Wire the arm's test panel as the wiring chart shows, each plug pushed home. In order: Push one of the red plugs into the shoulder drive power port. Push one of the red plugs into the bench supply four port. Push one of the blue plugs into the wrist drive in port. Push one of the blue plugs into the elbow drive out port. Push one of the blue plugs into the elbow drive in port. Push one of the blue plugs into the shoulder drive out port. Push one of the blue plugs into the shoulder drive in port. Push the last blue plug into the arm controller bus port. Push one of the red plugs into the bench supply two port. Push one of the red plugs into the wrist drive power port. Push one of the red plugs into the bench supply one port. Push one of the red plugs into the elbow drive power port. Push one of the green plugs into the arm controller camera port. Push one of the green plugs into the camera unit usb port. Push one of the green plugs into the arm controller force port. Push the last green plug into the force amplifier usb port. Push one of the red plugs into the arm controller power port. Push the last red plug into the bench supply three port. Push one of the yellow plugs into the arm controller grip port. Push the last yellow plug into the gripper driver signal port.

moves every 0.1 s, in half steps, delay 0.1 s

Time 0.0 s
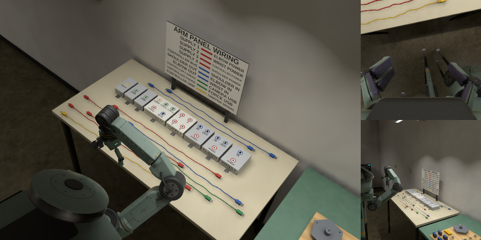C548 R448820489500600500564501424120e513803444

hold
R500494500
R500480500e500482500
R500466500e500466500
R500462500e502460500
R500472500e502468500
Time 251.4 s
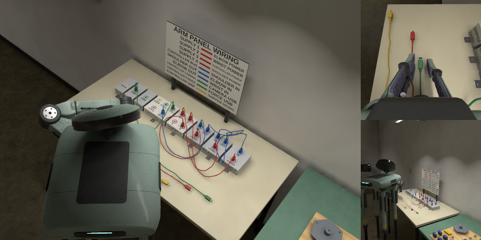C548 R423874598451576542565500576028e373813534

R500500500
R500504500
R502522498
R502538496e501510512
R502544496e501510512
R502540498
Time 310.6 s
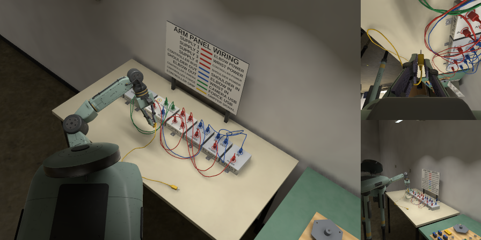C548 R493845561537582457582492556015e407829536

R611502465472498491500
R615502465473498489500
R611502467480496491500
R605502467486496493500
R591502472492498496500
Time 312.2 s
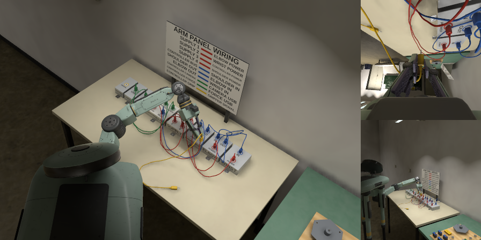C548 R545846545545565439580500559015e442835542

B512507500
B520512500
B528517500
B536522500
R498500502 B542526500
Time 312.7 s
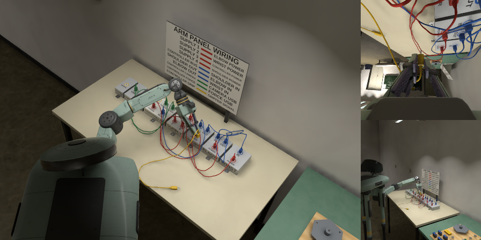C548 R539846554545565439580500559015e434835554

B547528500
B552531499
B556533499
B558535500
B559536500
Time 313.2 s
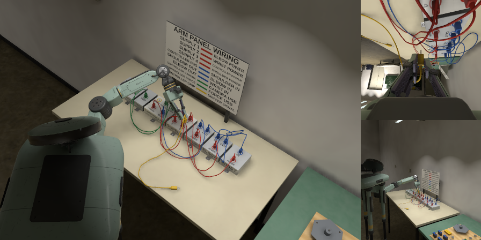C548 R521846581545565439581500559015e416835581

B559536500
B558535500
B555533500
B552531499
B545527500
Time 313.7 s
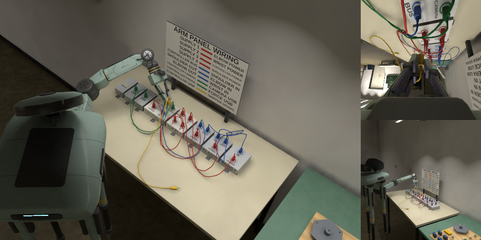C548 R500846612545564438581500559015e395835611

B539524500
B534520500
B527516500
B519511500
B509506500
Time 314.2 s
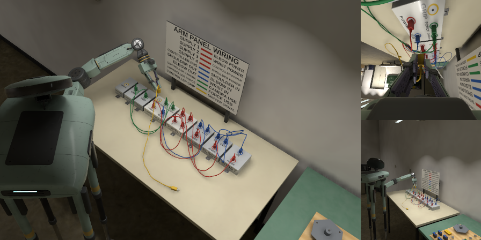C548 R488846630545564438581500559015e384835627

hold
hold
hold
hold
hold
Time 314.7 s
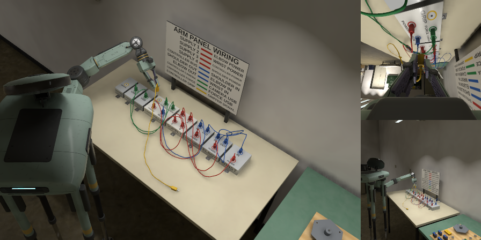C548 R487846631545565439581500559015e384835628

hold
hold
R511516516
R519536531
R522554533
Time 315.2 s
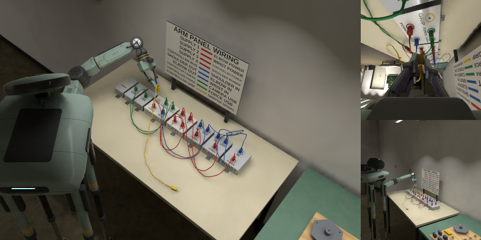C548 R489850634545564438581500559015e387837628

R515558525
R511552514500498498500
R504542508
R500526502
R500508502
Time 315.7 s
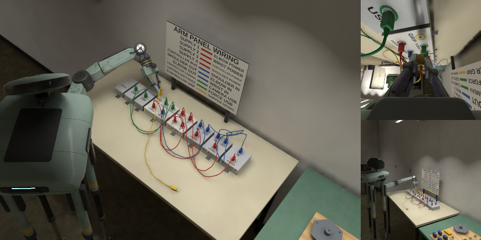C548 R491862638546564438580500560015e389844628

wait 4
R500498498
hold
hold
hold
R494514506e492498500
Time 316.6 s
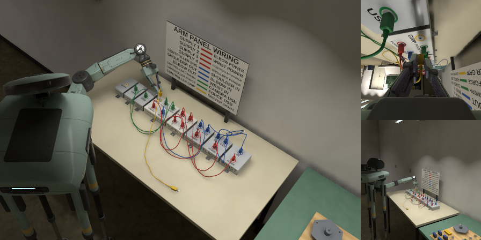C548 R491862638546564438580500560015e389844628

R488528511e490508502
R490528508
R496524502
R500518500
R500516500
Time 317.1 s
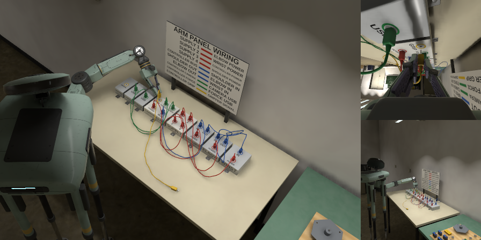C548 R490868639546564438580500560015e387847628

R500516500
R500518500
R502522500
R502524500
R502526500
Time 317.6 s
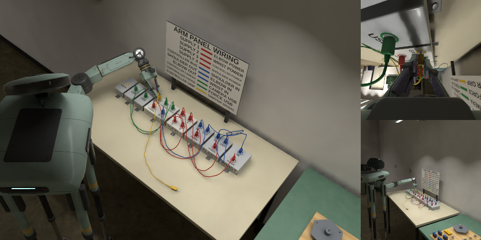C548 R490871639546563438580499560015e387849629

R502530500
R502528500
hold
hold
R502510498
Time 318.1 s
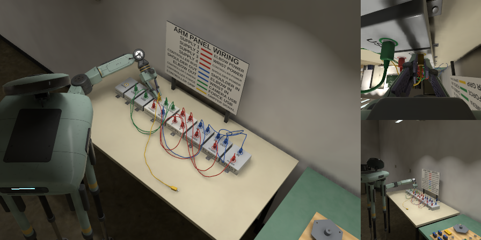C548 R490873640547562438580499560015e387851629

R502498498
R502496498
hold
hold
R500502500
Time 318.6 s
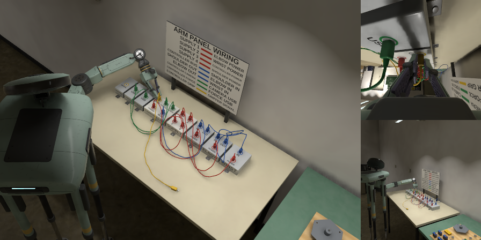C548 R490872639546564439580500560015e387849629

R500506500500500500513e500496502
hold
hold
hold
R498494502
R492468508
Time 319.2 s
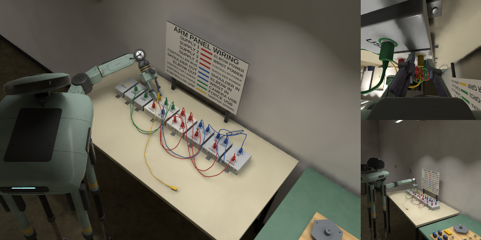C548 R490873639546564439580500560028e387849629

R485438517
R481414515504504496500
R480402505508510492500e504448496
R487400475517520481500e484450495
R493404438525528471500e472462499
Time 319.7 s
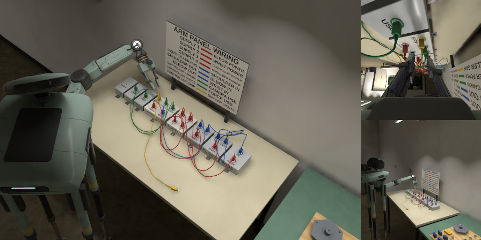C548 R485853642546565439583493555028e386837628

R498422408531536467500e464480500
R503446392534540464500e466494500
R509466385536542460500e478506503
R511478385536544460500e488512503
R511488391536544462500e498514502
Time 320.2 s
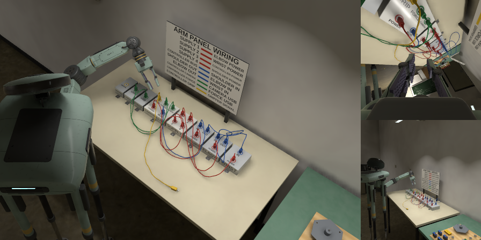C548 R486836615548568444586452515028e379835628

R511496393536544462500e506514502
R511498395536546462500
R511502397536546464500
R511506399539546466500
R513508399539546466500e530504499
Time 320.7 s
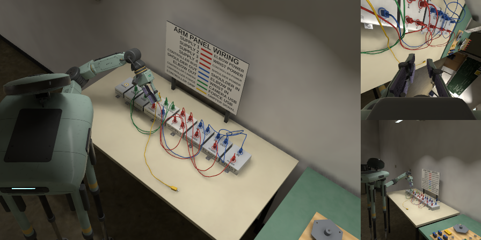C548 R489835586549571449560430461028e383839628

R514510401539546466500e534498496
R511512399539546466500e542498494
R511514399539546468500e544498494
R511518399539546468500e552494490
R513524397539546470500e559490485
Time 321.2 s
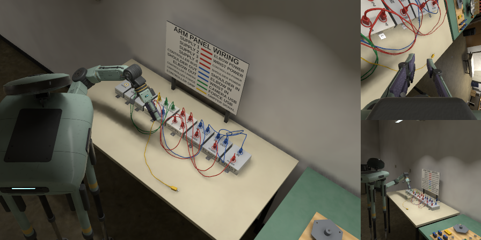C548 R493839559550573454512442420028e395837626

R513528395539546470500e561484481
R515536389539548470500e567484477
R515542385539548472500e575482471
R515552387537546474500e578484464
R513560395533540478500e572484463
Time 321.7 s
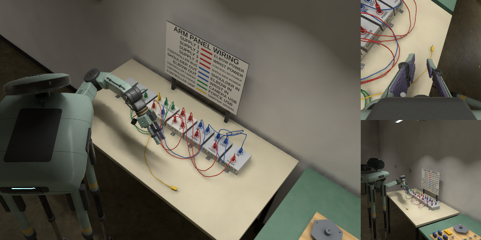C548 R497848529551576460461478410028e415833619

R510568411525532483500e564494463
R509572430517522487500e551500470
R508572448510512492500e539512478
R505566468e526524489
R501558486e514526495
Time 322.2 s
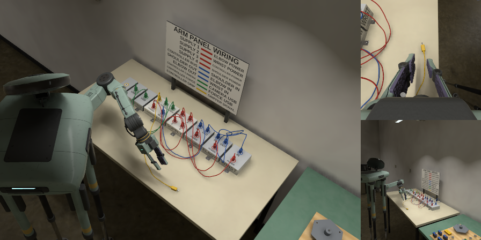C548 R499867508552577462440501420028e428834612

R500546494e506520500
R500526498
hold
hold
hold
